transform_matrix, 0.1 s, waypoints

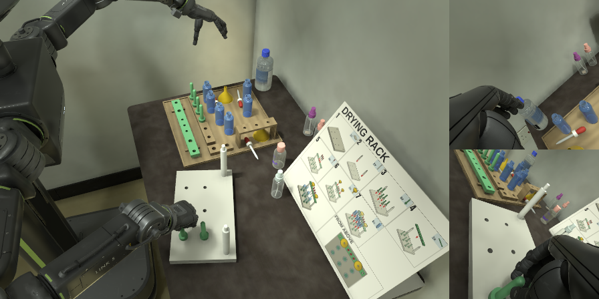R 380 -298 86, 1 4 -100, 82 57 4, 2, tips 13 29 104, 21 46 105, 5 42 104, -8 36 47, -18 35 43. L 580 243 264, 10 -9 -99, -99 1 -10, 81, tips 13 10 103, 18 -89 104, 3 -90 105, -11 -90 102, -24 -88 86. Base. Camera 383 -762 875, 15 65 -75, 97 -24 -1
right matrix: -0.572 0.820 0.012 0.380 0.820 0.571 0.044 -0.298 0.029 0.035 -0.999 0.086; gripper: 0.002; thumb: 0.013 0.029 0.104; index: 0.021 0.046 0.105; middle: 0.005 0.042 0.104; ring: -0.008 0.036 0.047; little: -0.018 0.035 0.043
left matrix: -0.017 -0.995 0.101 0.580 -0.996 0.008 -0.090 0.243 0.089 -0.102 -0.991 0.264; gripper: 0.081; thumb: 0.013 0.010 0.103; index: 0.018 -0.089 0.104; middle: 0.003 -0.090 0.105; ring: -0.011 -0.090 0.102; little: -0.024 -0.088 0.086
base: 0.000 0.000 0.000

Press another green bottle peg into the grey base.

right matrix: -0.571 0.821 0.017 0.379 0.820 0.570 0.045 -0.299 0.027 0.040 -0.999 0.090; gripper: 0.000; thumb: 0.015 0.039 0.101; index: 0.018 0.037 0.102; middle: 0.005 0.043 0.104; ring: -0.009 0.035 0.047; little: -0.017 0.034 0.043
left matrix: -0.015 -0.995 0.102 0.580 -0.996 0.006 -0.088 0.243 0.087 -0.103 -0.991 0.264
